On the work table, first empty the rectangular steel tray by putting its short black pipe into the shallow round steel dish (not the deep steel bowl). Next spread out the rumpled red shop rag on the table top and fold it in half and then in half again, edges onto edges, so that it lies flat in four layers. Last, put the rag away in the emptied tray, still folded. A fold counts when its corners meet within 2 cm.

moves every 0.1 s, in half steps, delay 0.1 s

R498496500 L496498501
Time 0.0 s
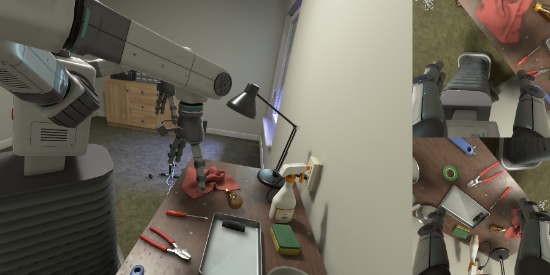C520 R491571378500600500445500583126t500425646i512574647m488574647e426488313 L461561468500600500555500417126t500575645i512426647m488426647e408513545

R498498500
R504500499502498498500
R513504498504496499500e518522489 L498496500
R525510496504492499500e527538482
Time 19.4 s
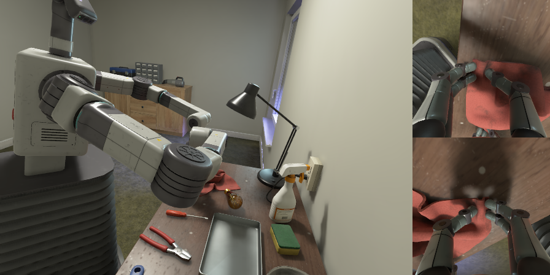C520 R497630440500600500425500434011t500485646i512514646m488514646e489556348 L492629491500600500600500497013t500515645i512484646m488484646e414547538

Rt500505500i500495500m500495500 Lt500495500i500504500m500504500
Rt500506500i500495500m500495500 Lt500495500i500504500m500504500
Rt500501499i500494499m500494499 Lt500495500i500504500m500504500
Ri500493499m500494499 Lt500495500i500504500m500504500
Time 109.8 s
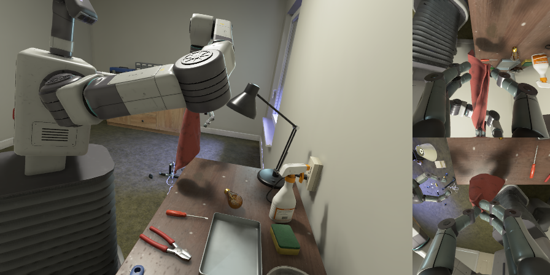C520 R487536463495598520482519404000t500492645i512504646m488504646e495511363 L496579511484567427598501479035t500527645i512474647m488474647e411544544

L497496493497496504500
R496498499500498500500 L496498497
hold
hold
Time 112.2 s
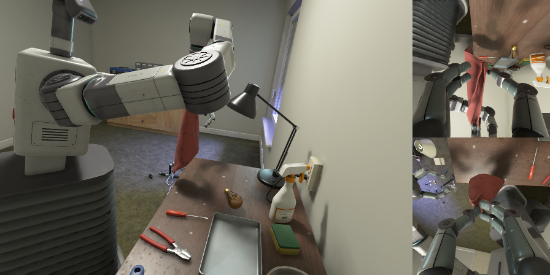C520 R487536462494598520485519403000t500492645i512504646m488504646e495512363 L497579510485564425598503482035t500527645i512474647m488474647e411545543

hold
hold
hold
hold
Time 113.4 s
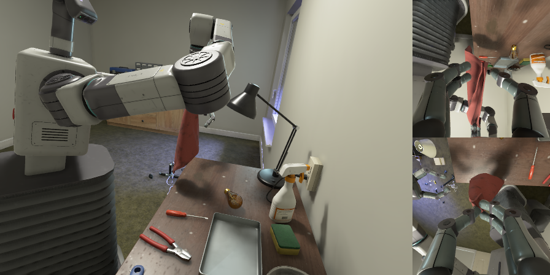C520 R487536462494598520485519403000t500492645i512504646m488504646e495512363 L497579510485564425598503482035t500527645i512474647m488474647e411545543

hold
hold
hold
hold
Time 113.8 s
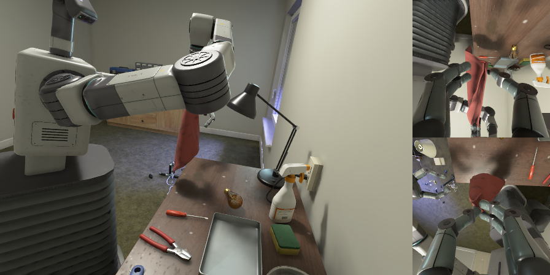C520 R487536462494598520485519403000t500492645i512504646m488504646e495512363 L497579510485564425598503482035t500527645i512474647m488474647e411545543

hold
hold
hold
hold
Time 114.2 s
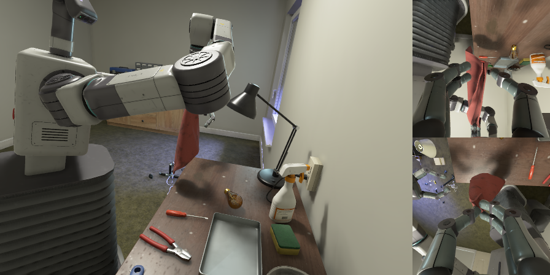C520 R487536462494598520485519403000t500492645i512504646m488504646e495512363 L497579510485564425598503482035t500527645i512474647m488474647e411545543

hold
hold
hold
hold
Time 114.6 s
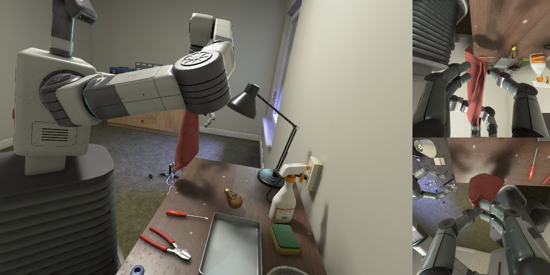C520 R487536462494598520485519403000t500492645i512504646m488504646e495512363 L497579510485564425598503482035t500527645i512474647m488474647e411545543

hold
hold
hold
hold
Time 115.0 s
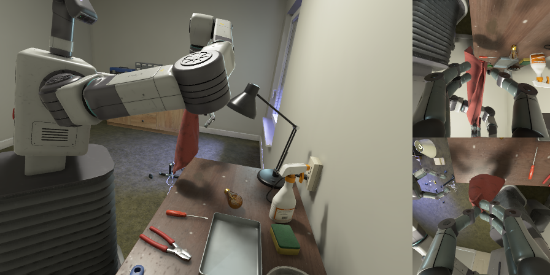C520 R487536462494598520485519403000t500492645i512504646m488504646e495512363 L497579510485564425598503482035t500527645i512474647m488474647e411545543

hold
hold
hold
hold
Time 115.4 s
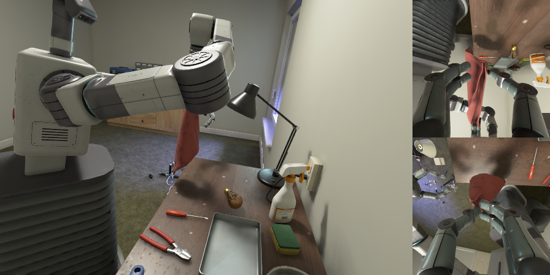C520 R487536462494598520485519403000t500492645i512504646m488504646e495512363 L497579510485564425598503482035t500527645i512474647m488474647e411545543

hold
hold
hold
hold
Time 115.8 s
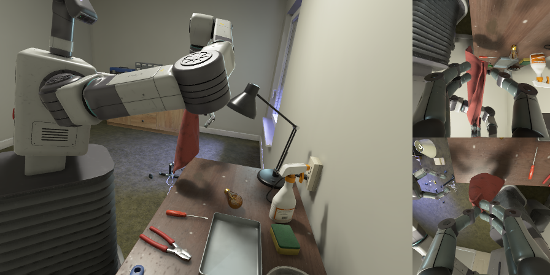C520 R487536462494598520485519403000t500492645i512504646m488504646e495512363 L497579510485564425598503482035t500527645i512474647m488474647e411545543

hold
hold
L490494490494500499500
L484490477486500500500
L474486461477502502500
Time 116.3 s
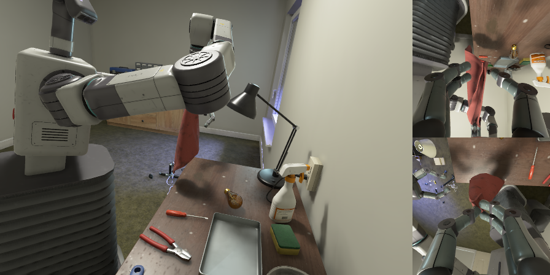C520 R487536462494598520485519403000t500492645i512504646m488504646e495512363 L496578509485563424598503482035t500527645i512474647m488474647e411545544

L468480450471502503500
L465480441467502504500
L467484444469502503500
L474492449479502503500
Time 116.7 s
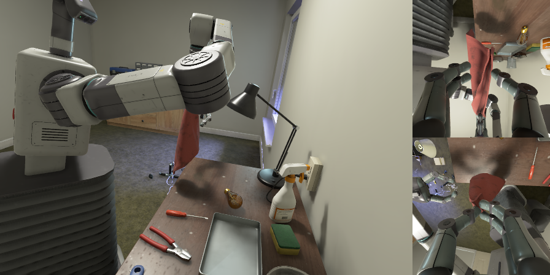C520 R487536462494598520485519403000t500492645i512504646m488504646e495512363 L491575499483547414598501481035t500527645i512474647m488474647e406552547

L481500456487500502500e492518499
L484504461e496512497
L488508465e499512496
L489510468
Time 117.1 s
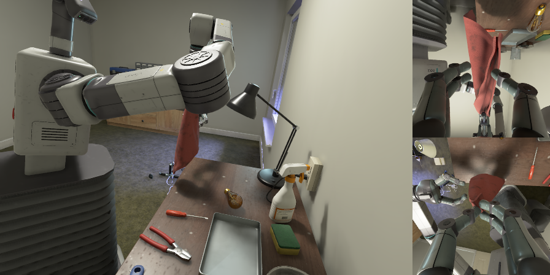C520 R487536462494598520485519403000t500492645i512504646m488504646e495511363 L487575489482538409598500480035t500527645i512474647m488474647e403558548

L491512470
L494516479
L496522489
L498526498
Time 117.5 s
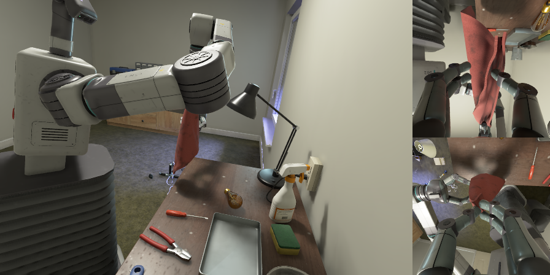C520 R487536462494598520485519403000t500492645i512504646m488504646e495512363 L486578483482538409598500480035t500527645i512474647m488474647e403560548

L502528502
L501522504
L500514502
hold
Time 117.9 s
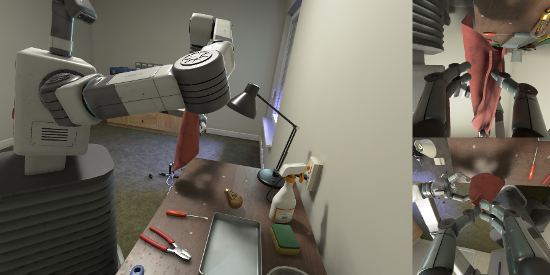C520 R487536462494598520485519403000t500492645i512504646m488504646e495512363 L487584483481537409598500480035t500527645i512474647m488474647e403562546

hold
L496496501
hold
hold
hold
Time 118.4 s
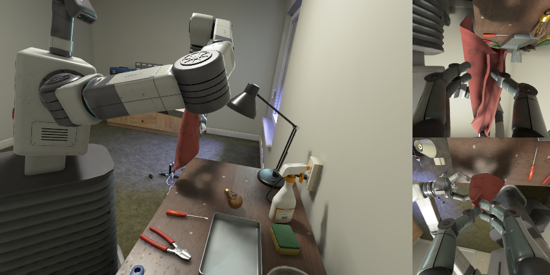C520 R487536462494598520485519403000t500492645i512504646m488504646e495512363 L487585483482538409598500480035t500527645i512474647m488474647e403563546

hold
L498496500
hold
hold
